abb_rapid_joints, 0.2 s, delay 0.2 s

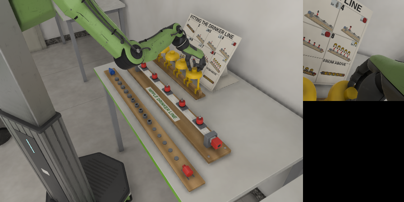R joints 10 33 79 -72 63, 487 -484 146, 0 0 -100, 44 -90 0, 22, tips 15 27 125, 24 64 125, 7 64 125, -10 40 65. Torso joints 896. Base. Camera -487 -833 786, 66 41 -63, 49 -87 -7
MoveAbsJ [9.7,32.8,79.3,-72.2,63.1], vmax, fine, tool0;
g_MoveTo 22.0;
Set_thumb [14.8,27.3,124.7];
Set_index [24.0,64.0,125.3];
Set_middle [6.6,64.5,125.4];
Set_ring [-10.1,40.5,65.1];
Set_torso [896.4];
Set_base [0.0,0.0,0.0];

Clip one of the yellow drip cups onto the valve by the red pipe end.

MoveAbsJ [9.7,33.2,81.5,-74.5,62.9], vmax, fine, tool0;
g_MoveTo 5.3;
Set_thumb [16.8,42.9,119.8];
Set_index [23.1,56.4,123.2];
Set_middle [5.9,56.4,122.3];
Set_ring [-10.1,40.5,60.9];
